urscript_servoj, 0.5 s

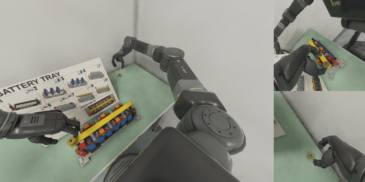R joints 92 47 -91 50 107 -54 -28, 657 -394 101, -1 0 -100, 90 44 -1, 48, tips 15 15 124, 24 78 126, 6 78 125, -10 40 66, -21 39 60. L joints 105 46 -93 123 119 -58 -33, 314 56 174, -1 0 -100, 26 97 0, 46, tips 15 -16 124, 24 -77 125, 7 -78 125, -10 -40 66, -21 -39 59. Torso joints 262. Base. Head -42 45. Camera 86 -56 530, 48 -47 -74, -67 -74 4
servoj([1.6046, 0.8227, -1.5839, 0.8783, 1.8703, -0.9483, -0.4930]) # right
rq_move(126) # right
set_thumb([0.015, 0.015, 0.124]) # right
set_index([0.024, 0.078, 0.126]) # right
set_middle([0.006, 0.078, 0.125]) # right
set_ring([-0.010, 0.040, 0.066]) # right
set_little([-0.021, 0.039, 0.060]) # right
servoj([1.8381, 0.7992, -1.6260, 2.1493, 2.0774, -1.0107, -0.5818]) # left
rq_move(132) # left
set_thumb([0.015, -0.016, 0.124]) # left
set_index([0.024, -0.077, 0.125]) # left
set_middle([0.007, -0.078, 0.125]) # left
set_ring([-0.010, -0.040, 0.066]) # left
set_little([-0.021, -0.039, 0.059]) # left
set_torso([0.262])
set_base([0.000, 0.000, 0.0000])
set_head([-0.7321, 0.7869])

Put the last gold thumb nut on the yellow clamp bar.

servoj([1.5555, 0.7857, -1.6131, 0.8052, 1.9195, -0.8824, -0.5499]) # right
set_index([0.024, 0.079, 0.126]) # right
set_ring([-0.010, 0.040, 0.065]) # right
set_little([-0.021, 0.040, 0.059]) # right
servoj([1.8352, 0.8015, -1.6247, 2.1481, 2.0794, -1.0099, -0.5858]) # left
set_little([-0.021, -0.039, 0.060]) # left
set_torso([0.261])
set_base([0.000, 0.000, 0.0001])
set_head([-0.7293, 0.7870])
